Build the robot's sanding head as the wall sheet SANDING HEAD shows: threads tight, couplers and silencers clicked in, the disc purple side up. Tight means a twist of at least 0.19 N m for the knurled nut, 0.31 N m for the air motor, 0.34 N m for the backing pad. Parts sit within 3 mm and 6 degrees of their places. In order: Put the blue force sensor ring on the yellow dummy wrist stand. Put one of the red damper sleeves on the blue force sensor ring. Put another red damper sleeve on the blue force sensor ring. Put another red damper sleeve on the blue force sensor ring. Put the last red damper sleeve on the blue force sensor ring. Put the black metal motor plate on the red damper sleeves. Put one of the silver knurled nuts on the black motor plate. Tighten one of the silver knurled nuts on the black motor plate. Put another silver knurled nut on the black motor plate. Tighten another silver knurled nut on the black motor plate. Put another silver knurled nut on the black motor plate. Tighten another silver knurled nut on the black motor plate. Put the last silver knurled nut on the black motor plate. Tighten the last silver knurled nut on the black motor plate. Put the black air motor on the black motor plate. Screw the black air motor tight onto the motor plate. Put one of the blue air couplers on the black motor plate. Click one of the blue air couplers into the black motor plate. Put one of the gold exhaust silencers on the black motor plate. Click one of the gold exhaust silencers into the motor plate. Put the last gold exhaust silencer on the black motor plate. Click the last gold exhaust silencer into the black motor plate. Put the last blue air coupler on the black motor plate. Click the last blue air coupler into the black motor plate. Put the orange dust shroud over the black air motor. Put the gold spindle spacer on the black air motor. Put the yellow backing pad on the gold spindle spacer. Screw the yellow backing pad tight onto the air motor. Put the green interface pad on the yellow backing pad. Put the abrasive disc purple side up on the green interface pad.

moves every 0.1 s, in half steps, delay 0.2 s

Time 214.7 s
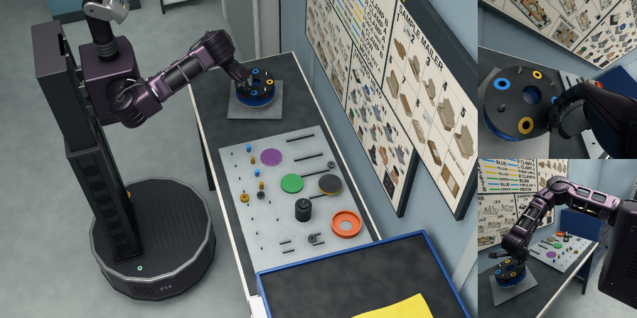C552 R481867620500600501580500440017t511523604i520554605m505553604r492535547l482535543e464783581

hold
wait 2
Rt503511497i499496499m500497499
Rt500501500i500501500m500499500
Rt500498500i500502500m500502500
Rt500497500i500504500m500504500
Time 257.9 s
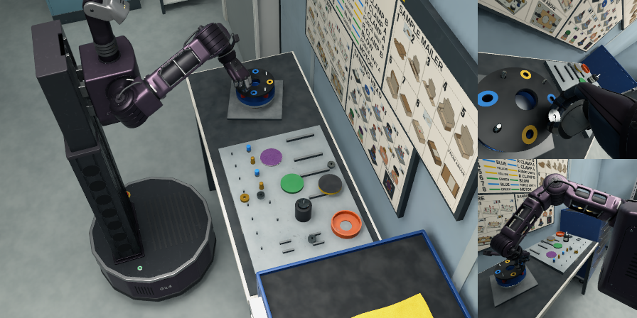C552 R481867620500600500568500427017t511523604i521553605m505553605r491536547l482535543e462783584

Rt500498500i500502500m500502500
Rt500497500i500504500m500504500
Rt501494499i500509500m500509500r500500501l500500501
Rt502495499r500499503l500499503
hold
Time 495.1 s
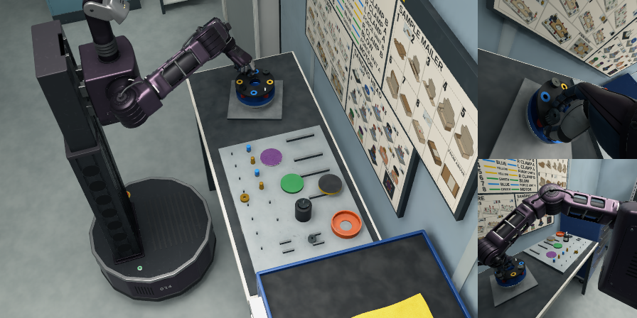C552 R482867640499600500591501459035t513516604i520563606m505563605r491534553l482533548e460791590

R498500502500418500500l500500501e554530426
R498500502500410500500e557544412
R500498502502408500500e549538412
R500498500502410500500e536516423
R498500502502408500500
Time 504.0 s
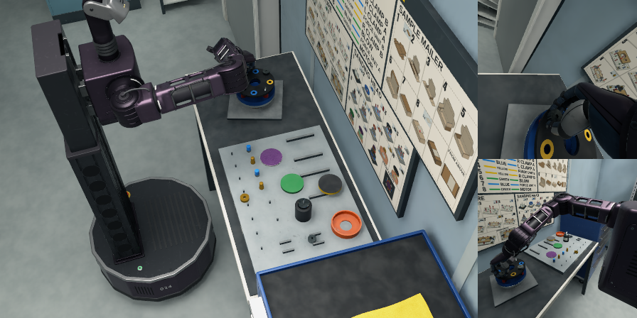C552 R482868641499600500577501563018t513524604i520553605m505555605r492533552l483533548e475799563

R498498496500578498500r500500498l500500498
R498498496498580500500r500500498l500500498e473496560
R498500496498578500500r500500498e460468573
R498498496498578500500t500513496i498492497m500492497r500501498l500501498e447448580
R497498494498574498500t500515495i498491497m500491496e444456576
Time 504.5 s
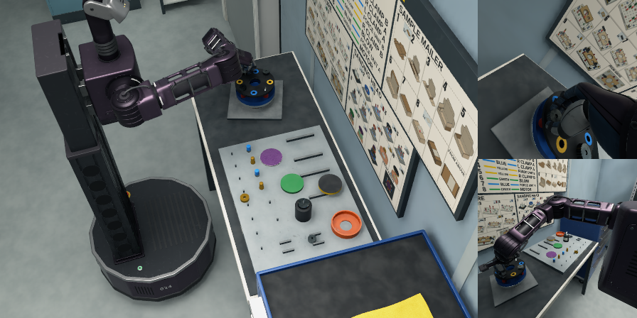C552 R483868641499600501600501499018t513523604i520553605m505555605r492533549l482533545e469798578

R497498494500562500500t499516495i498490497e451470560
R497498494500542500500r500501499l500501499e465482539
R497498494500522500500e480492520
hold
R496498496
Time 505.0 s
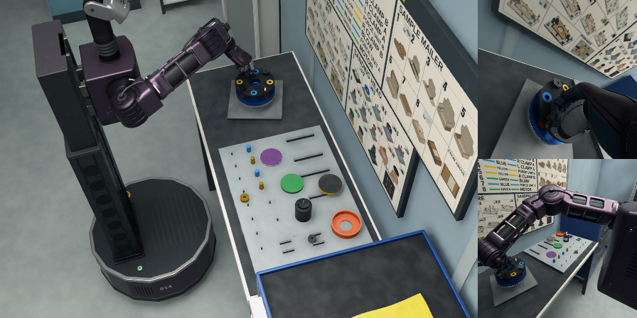C552 R482868641500600501589500455017t514524604i521553605m505554605r492535547l482534543e459791591

Rr499501499l500501500
Rt498515496i498491497m500492497r499501500
Rt499507499i499496499m500496499
Rt500499500i500501500m500501500r501499500l500499500
Rt500498500i500503500m500503500r501499500
Rt500496500i500504500m500504500
Rt499493500i500508500m500507500r500500502l500500501
Rt499495500i499508499m500505500r500499503l501499504
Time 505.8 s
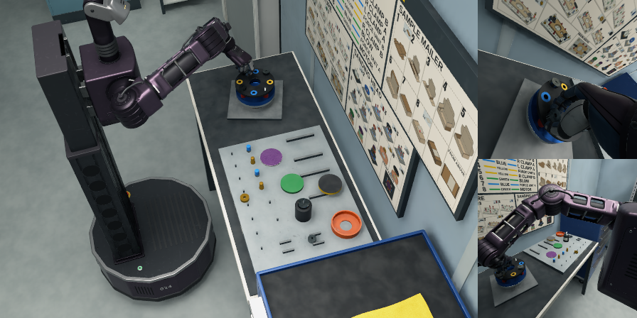C552 R482867640500600500589500454023t514521605i521556606m505557605r492535547l482534543e459791591

Ri499504500r500499506
Rl500499502
Rl500499502
Rr499500502l500499502
R500500500500488500500
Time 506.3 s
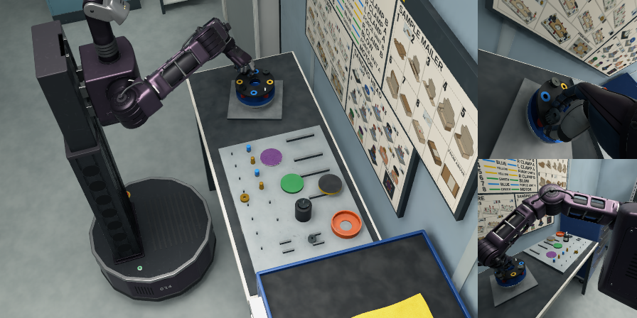C552 R482868640500600500589500455034t513516605i520563606m505562605r492534553l482533546e459791591

R500500500500470500500r500500502l500500501e522502476
R498500500500444500500l500500501e542512451
R498500500500424502500e556526428
R498500500500412500500l500500501e559540415
R498498502502410500500e553544412
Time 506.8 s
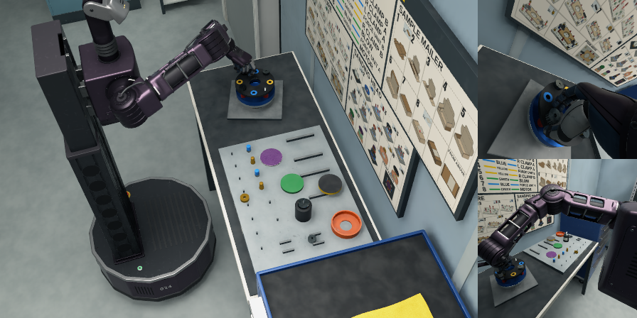C552 R482868640500600500598500481034t513516605i520563606m505562605r492533556l482532549e466793583

R498498502502408500500e541526419
R498500502500408500500
R498500502500408500500
R498500502500408500500
R498500500500410502500
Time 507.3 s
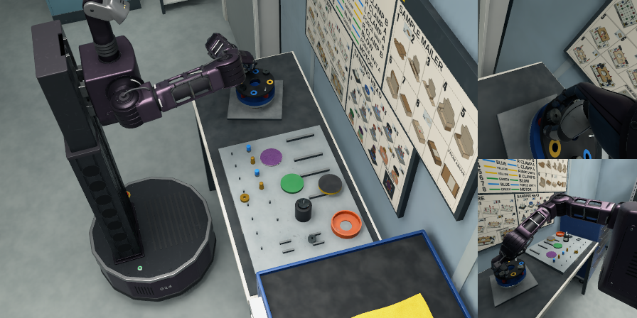C552 R483868641500600499582501557034t513516605i520563606m505562605r492534556l482532550e475798564

R496500500500414502500
R498498502502426502500
R500498502504440500500
R502498502504460500500
R500498502502480500500
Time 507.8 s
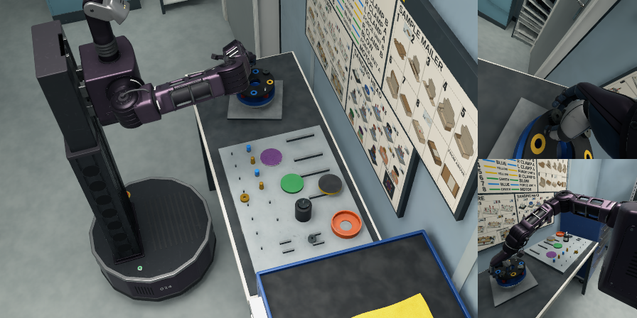C552 R482868641500600499528501596034t513516605i520563606m505562605r492534556l482532550e476796558

hold
hold
hold
Rt500505500i500494500m500495500
hold
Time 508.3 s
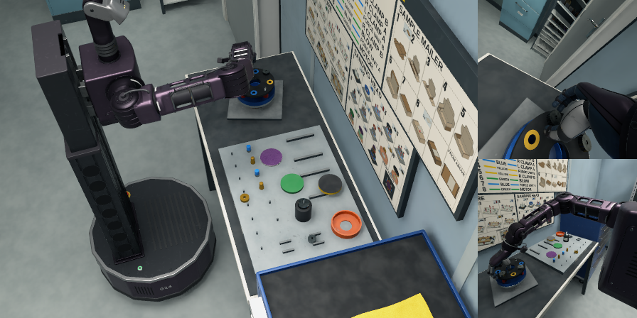C552 R482867641499600500510500600034t513516605i520563606m505562605r492534556l482532550e477798556

Rt500505500i500493500m500495500
Rt500504500i500493500m500495500
Rt500504500i500493500m500495500
Rt500499500i500493500m500495500
Rt500503499i500497499m500498499
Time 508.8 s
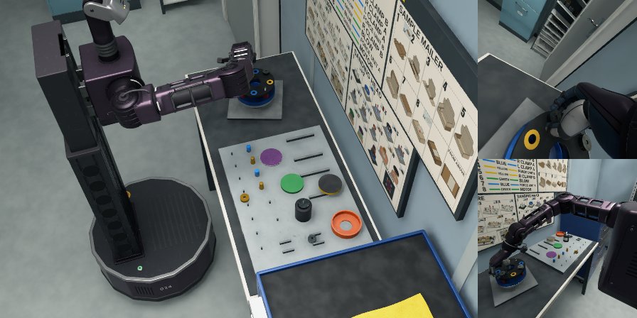C552 R482867641499600500510500599021t513521605i520553606m505555606r492534556l482532550e477798556

Rt501511497i499495498m500496498r500500498l501501499
Rt502519495i498493497m500493497l501501498
Rt502520494i498491497m500492496r500500497
R498500500498508500500m500491496l500500498
R498500500498524500500r500500498l500500498
R498500500498542500500i498490496r500500498e497488508
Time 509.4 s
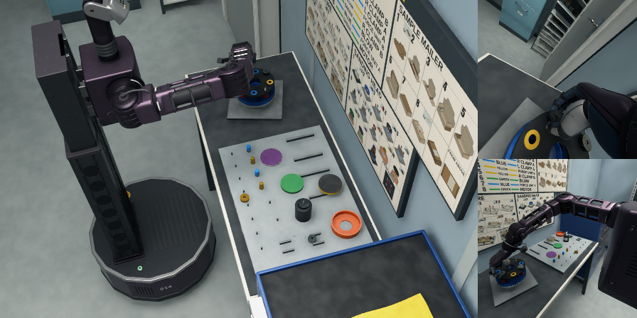C552 R482868641499600500511500599018t513523604i520551606m506554605r492534553l483533548e477797557

R498500500500562500500r500500498l500500498e500504506
R498500500500574500500
R500498500500580498500m499490496r500500498l500501498
R498498498500580498500
R498498498500580498500
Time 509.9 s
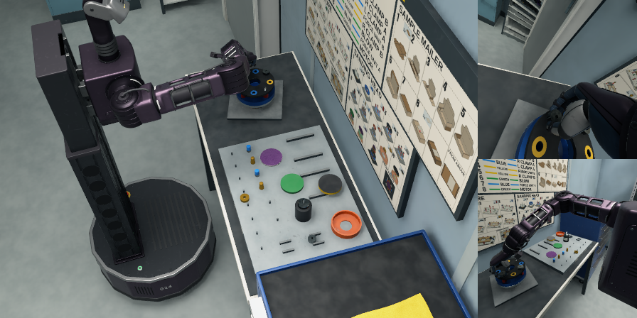C552 R482868641499600500554501584017t512523604i520552605m506555605r492533550l482533545e476797560

R498500498500580500500r499501498l500501499
R498498498500580500500
R498498498500578500500
R496500496498580500500e468492566
R496500496498580500500r500501499e456462577
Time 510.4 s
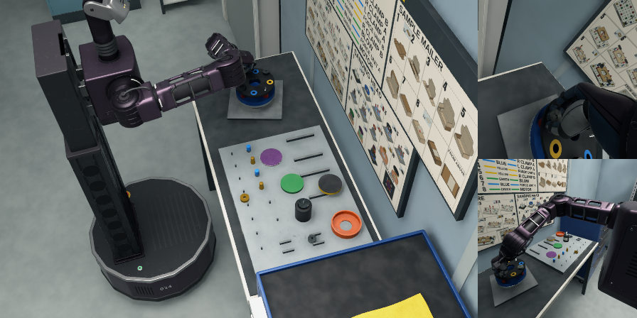C552 R483868641499600501596500530017t513523604i520552605m505555605r491534548l482535543e472800572

R496498496498578500500e445450580
R496498496500570500500e446460572
R496498496500556500500e453476554
R496498496500536500500e469488536
Re485494517
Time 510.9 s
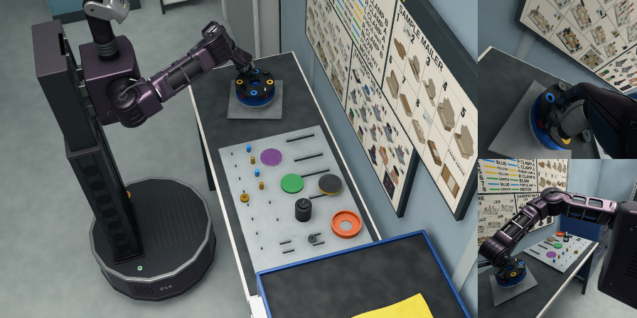C552 R483868641500600501594500465017t514524604i520553606m505554605r491535547l482535543e461792589

hold
R496498496500500502500
hold
Rt499513497i498491498m500493498r500501500
Rt500504499i499497499m500498499
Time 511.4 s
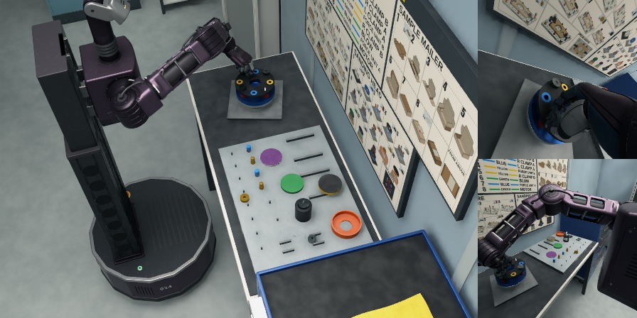C552 R483868640500600501589500454017t514523604i520553606m505554605r491535547l482535543e459791591

Rt500499500i500501500m500501500r500499500
R496500498t500497500i500503500m500503500r500499500
Rt499495500i500504500m500505500
Rt498492500i500509499m500507500r500500503l500498502
Rt498496500i499509499r500499503l501498503
Ri499505499r500499506l500499504
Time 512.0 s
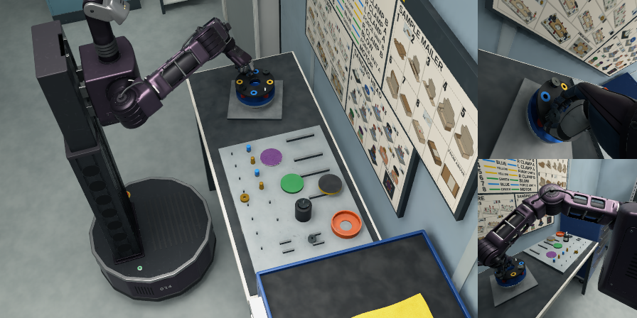C552 R482868640500600501589501455029t514517605i521559606m505560605r492535548l482535543e459791591

R498498500500498500500i499500500
R498498500500482500500l500500502e513500487
R498500500500462500500r500500502e527506470
R498502500500438500500l500500501e544516447
R498500502500420500500l500500501e556530426
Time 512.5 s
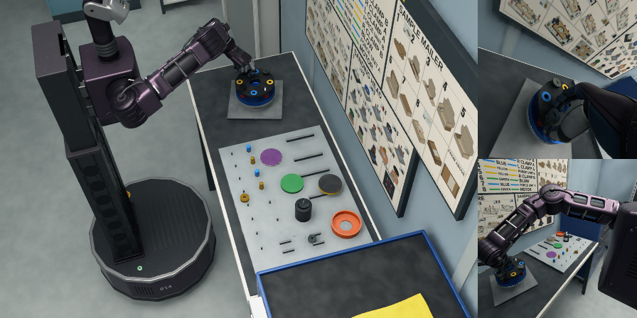C552 R482867640500600500594501466034t513516604i520563605m505563605r492534554l482533548e461791588

R500498502500410500500r500500501l500500502e557542414
R500500502502408500500e549542414
R500500500502408500500e536520423
R498498500502408500500e526500434
R496500502500408500500
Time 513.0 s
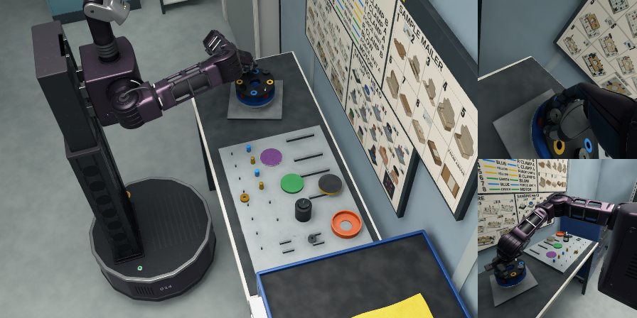C552 R483868641499600500592501540034t513516604i520563605m505563605r492533555l482533550e473799569

R496498502500408500500
R498500500500412502500
R498500500500416502500
R498498502502428500500
R500496502504444500500
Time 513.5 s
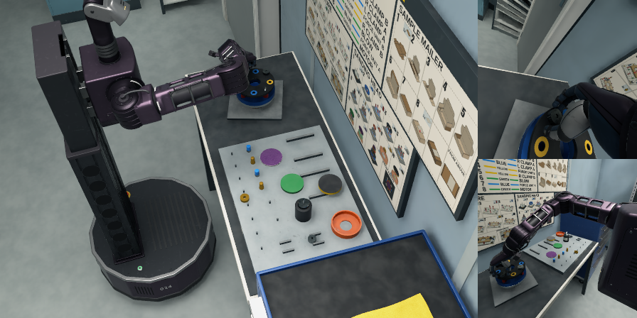C552 R482868641499600498536502593034t513516604i520563605m505563605r492533556l482533550e476796558

R500498502502466500500
hold
hold
hold
Rt500505500i500495500m500495500
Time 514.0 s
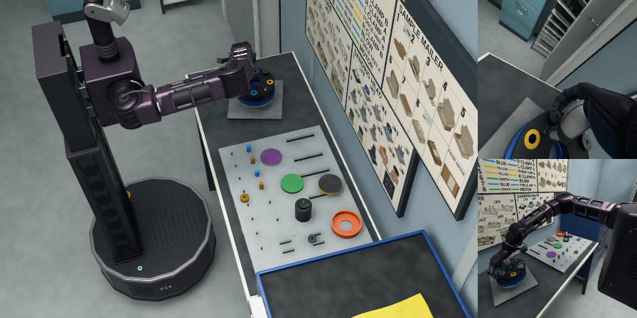C552 R482868641500600500510500599034t513516604i520563605m505563605r492533556l482533550e477798556

hold
Rt500505500i500495500m500495500
Rt500504500i500495500m500495500
Rt500504500i500495500m500495500
Rt500499500i500495500m500495500
R498498502500506500500i500495500m500500499
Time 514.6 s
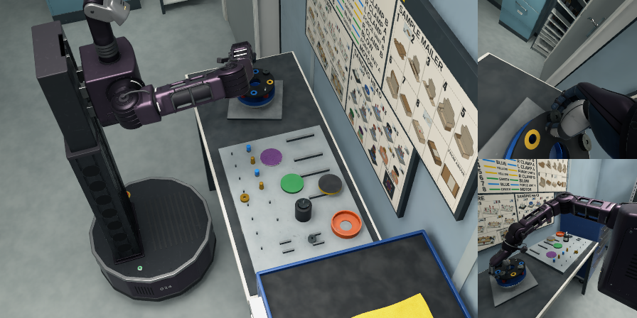C552 R482868641500600500510500599022t513521605i520555605m505556605r492533556l482533550e477798557

R498500500500520500500t500503499i500499499m500498499
R498502498498538500500t501511498i500497499m500495498r500500499l500500499e498486506
R498500498498558500500t501516496i499495498m499492498r500500497l501500498e500500506
R498500500500572500500i499494498m499491497
R500500500502578500500t502514496i499492498m499489496r500500497l501500498
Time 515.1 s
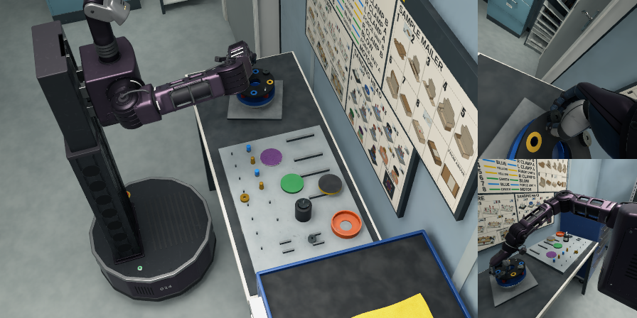C552 R482868641499600499528501596019t512523604i520553605m506556606r492534555l482533549e476796558

R500498500500580498500t502516495i499491497l500500498
R498498500500580498500t502517495m500489496r500500498l500500498
R498500498500580500500r500500498l500500498
R498498498500580500500r500500498
R498498498500580500500e482520551
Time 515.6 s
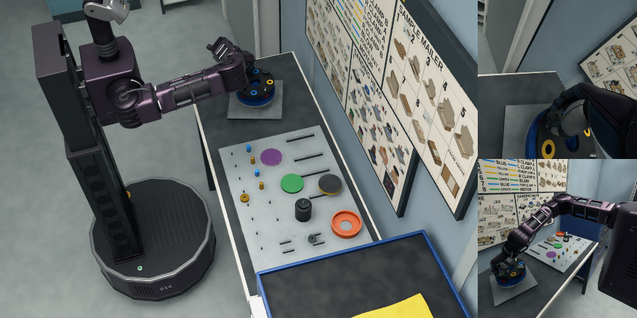C552 R483868641500600500582500557017t513524604i521552605m505555606r492533551l482533546e474799566

R498500498498578500500r500501498l500501498e473498560
R498500498498578500500e458462575
R496498496498578498500e445444582
R496498496500572498500e444454574
R498498496500560500500i497490497r500501499l500501499e451472556
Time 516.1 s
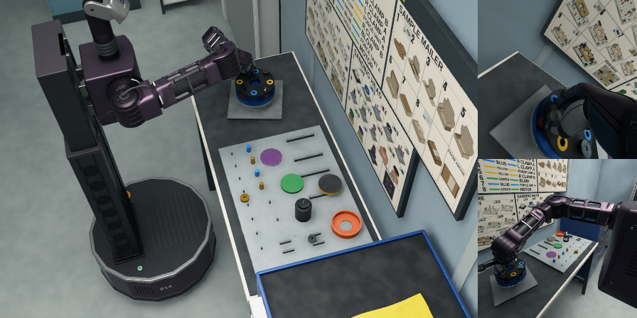C552 R483868641499600500600501491017t514524604i521553605m505555606r492534548l482534544e466795583

R498498496500540502500e467486537
R498498496500520500500e482494519
R496498496500506500500e493496507
Rt499517494m500491496r499501499e500500502
hold
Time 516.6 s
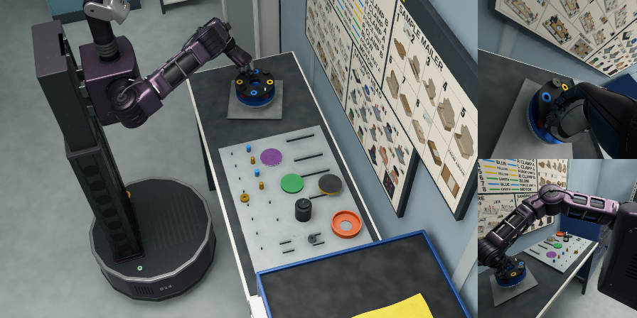C552 R482868640500600501589500454017t515524604i520553605m505554605r492535547l482535543e459791591

Rt499514496i498491497m500492497
Rt499506499i499496499m500497499
Rt500499500i500501500m500501500r501499501
Rt500497500i500503500m500503500
R498500498t500496500i500504500m500504500
Rt499492500i499508500m500508500r500500502l500499503
Rt498495500i499508500m500506500r500499503
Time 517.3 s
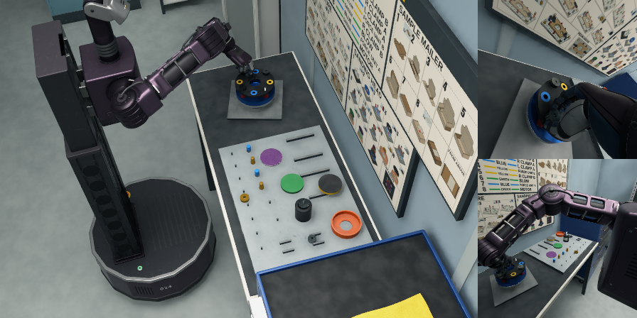C552 R482867640500600500589500454023t515521605i521557606m505556606r492535547l482535543e459791591

Ri500504500r499501504l500498505
Rr499499505l500499503
Rt499500500l500500502
Ri500499500r500499503l500500501
R498498500500486500500l500500501e511500489
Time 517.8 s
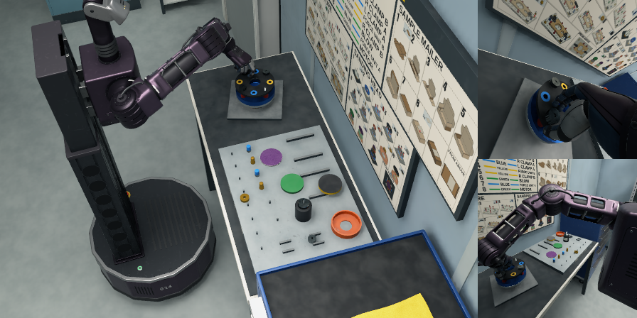C552 R482868640500600501589500455035t513516605i520564606m506563606r491534553l482533548e459791591

R498498500500466500500e524502474
R498500500500442500500l501500501e540512451
R498502500500424500500e554528430
R498500502500412500500e559540413
R498498502500408500500e551542414
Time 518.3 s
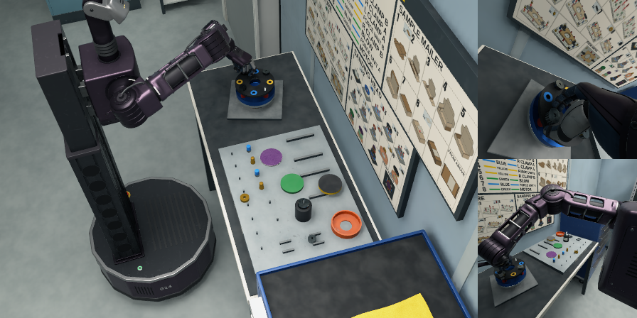C552 R482868640500600500598500482035t513516605i520563606m506563606r491534555l482533549e466794582

R498500502502408500500l500499501e539524419
R498500502502408500500
R498500502500408500500
R498500502500408500500
R498500500500412502500
